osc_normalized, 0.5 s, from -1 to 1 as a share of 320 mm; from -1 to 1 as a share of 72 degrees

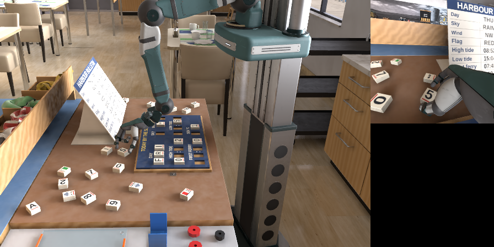R 528 -11 828, 40 42 -81, 73 -69 0, 31, tips 15 15 125, 15 78 125, 7 43 74. Base. Camera 635 1239 1540, -25 -86 -44, -96 27 2

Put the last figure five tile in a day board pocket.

[-0.002, -0.002, -0.019, 0.000, 0.000, 0.000, 0.59, 0.000, 0.039, 0.000, 0.000, -0.038, 0.000, 0.000, 0.000, 0.000, 0.000, 0.000, 0.000]
